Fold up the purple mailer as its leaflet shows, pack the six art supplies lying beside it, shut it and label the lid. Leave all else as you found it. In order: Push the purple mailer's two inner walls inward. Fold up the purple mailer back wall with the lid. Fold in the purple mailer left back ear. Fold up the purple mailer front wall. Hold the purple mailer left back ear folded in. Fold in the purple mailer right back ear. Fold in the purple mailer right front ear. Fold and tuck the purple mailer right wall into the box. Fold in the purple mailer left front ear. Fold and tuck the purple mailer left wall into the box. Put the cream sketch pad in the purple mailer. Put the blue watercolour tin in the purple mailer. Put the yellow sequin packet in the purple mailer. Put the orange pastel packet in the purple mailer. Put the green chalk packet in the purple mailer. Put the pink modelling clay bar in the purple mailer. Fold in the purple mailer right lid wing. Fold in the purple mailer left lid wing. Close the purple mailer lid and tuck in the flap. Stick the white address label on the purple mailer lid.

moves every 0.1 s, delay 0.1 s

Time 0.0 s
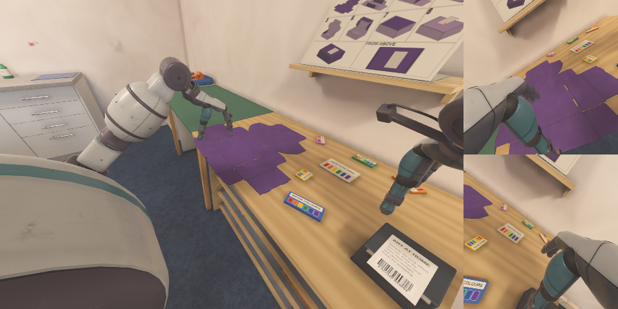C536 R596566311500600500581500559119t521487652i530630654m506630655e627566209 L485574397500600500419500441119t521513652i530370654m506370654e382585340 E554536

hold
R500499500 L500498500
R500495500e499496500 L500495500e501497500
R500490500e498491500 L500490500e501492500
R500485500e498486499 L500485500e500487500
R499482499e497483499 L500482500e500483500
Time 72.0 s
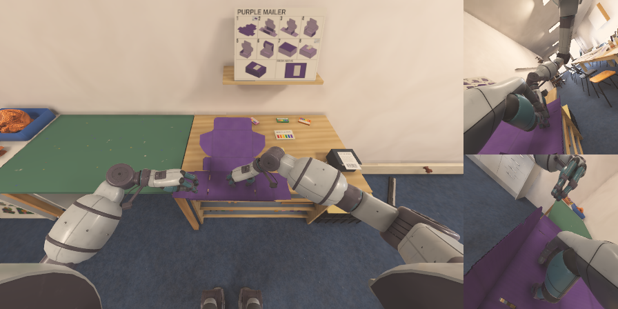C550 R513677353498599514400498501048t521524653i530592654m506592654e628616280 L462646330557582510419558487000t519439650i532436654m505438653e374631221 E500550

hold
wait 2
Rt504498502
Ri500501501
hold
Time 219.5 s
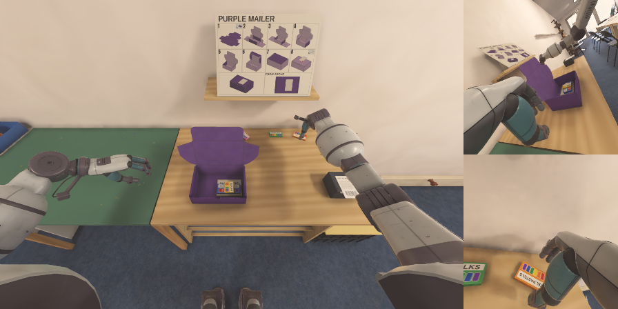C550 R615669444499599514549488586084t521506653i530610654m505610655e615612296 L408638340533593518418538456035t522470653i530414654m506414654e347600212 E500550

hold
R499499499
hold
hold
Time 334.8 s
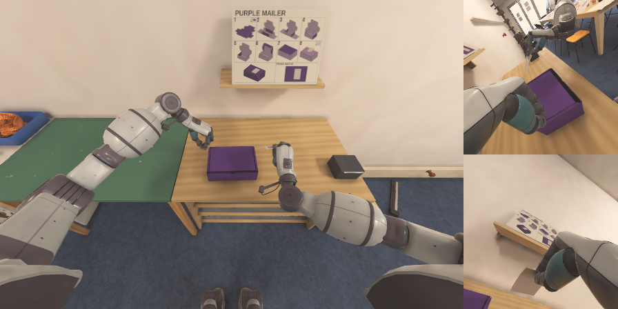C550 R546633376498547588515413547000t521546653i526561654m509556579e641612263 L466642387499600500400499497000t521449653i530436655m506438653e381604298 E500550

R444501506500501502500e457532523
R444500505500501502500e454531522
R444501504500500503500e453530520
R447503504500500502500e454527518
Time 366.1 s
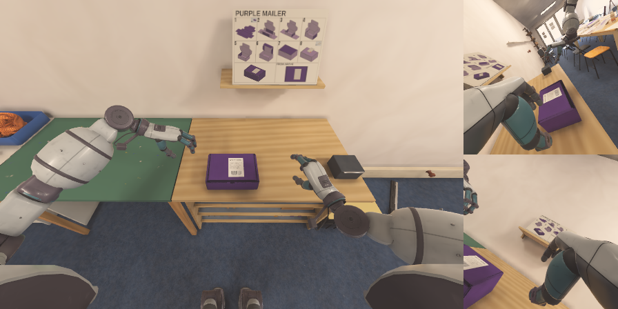C550 R567631345479565573483424562045t521513653i522603655m509555593e672563239 L447629365526596505405526483070t521487654i530397655m506397655e356602265 E500550

hold
hold
hold
hold
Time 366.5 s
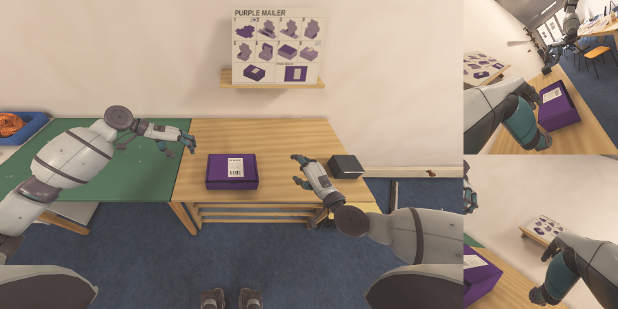C550 R566631345479565573483424562045t521513653i522603655m509555593e671563238 L447629364525597505405526482070t521487654i530397655m506397655e355601264 E500550

hold
hold
hold
hold
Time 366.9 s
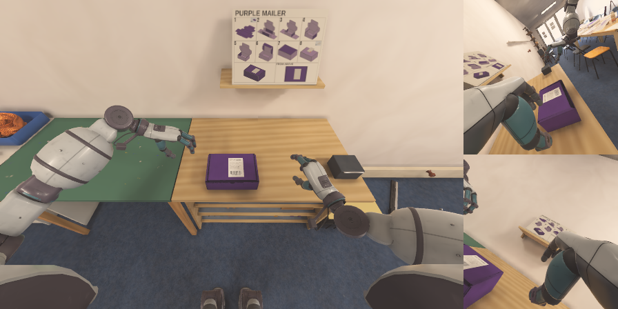C550 R567631345480565573483424562045t521513653i522603655m509555593e671563238 L447629364525597505405526482070t521487654i530397655m506397655e355601265 E500550

hold
hold
hold
hold
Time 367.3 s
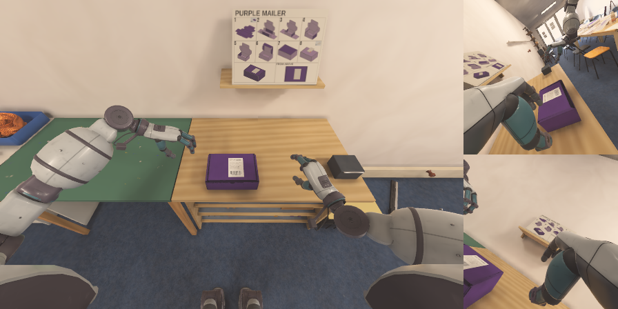C550 R567631345480565573483424562045t521513653i522603655m509555593e671563238 L447629364525597505405526482070t521487654i530397655m506397655e355601265 E500550

hold
hold
hold
hold
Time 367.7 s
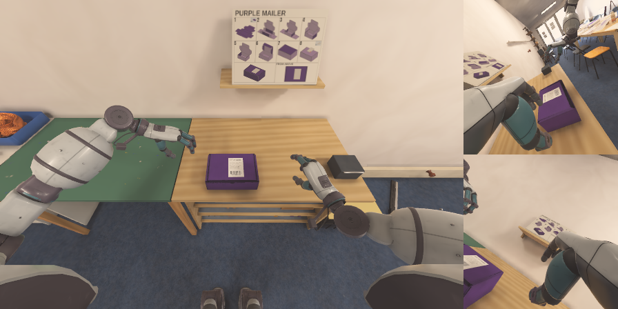C550 R567631345480565573483424562045t521513653i522603655m509555593e671563238 L447629364525597505405526482070t521487654i530397655m506397655e355601265 E500550

done
